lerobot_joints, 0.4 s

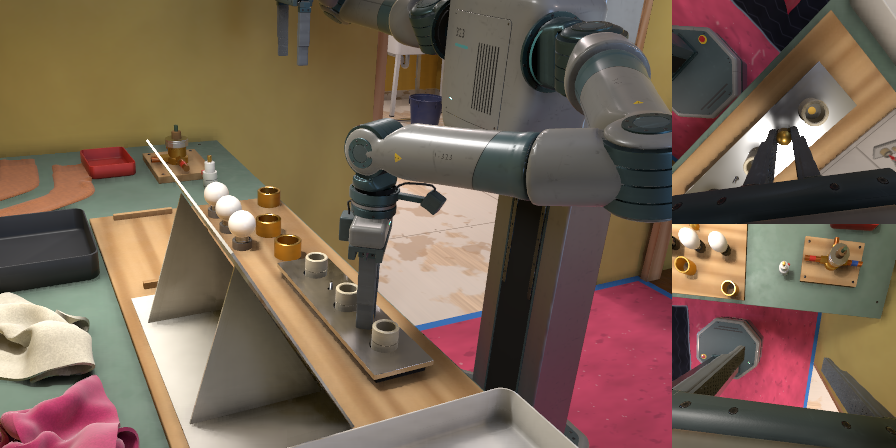R joints 62 87 -29 133 -67 115 -130, 335 -457 303, 0 0 -100, 0 -100 0, 128. L joints 79 61 -92 122 79 -83 29, 489 319 51, 0 0 -100, 55 84 0, 23. Torso joints 705. Base. Camera 895 1105 567, -38 -84 -39, -92 39 4
{"right_j1.pos": 62.1, "right_j2.pos": 87.1, "right_j3.pos": -28.6, "right_j4.pos": 132.6, "right_j5.pos": -66.9, "right_j6.pos": 114.9, "right_j7.pos": -130.1, "right_grip.pos": 100, "left_j1.pos": 79.3, "left_j2.pos": 60.9, "left_j3.pos": -91.9, "left_j4.pos": 122.4, "left_j5.pos": 79.2, "left_j6.pos": -83.4, "left_j7.pos": 28.8, "left_grip.pos": 18, "t1.pos": 705.2, "forward.pos": 0.0, "left.pos": 0.0, "turn_left.pos": 0.0}

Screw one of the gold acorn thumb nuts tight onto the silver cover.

{"right_j1.pos": 62.0, "right_j2.pos": 87.2, "right_j3.pos": -28.6, "right_j4.pos": 132.5, "right_j5.pos": -67.0, "right_j6.pos": 114.8, "right_j7.pos": -130.3, "right_grip.pos": 100, "left_j1.pos": 81.5, "left_j2.pos": 60.8, "left_j3.pos": -94.6, "left_j4.pos": 122.3, "left_j5.pos": 79.6, "left_j6.pos": -82.0, "left_j7.pos": -29.7, "left_grip.pos": 10, "t1.pos": 705.6, "forward.pos": 0.1, "left.pos": 0.0, "turn_left.pos": 0.0}
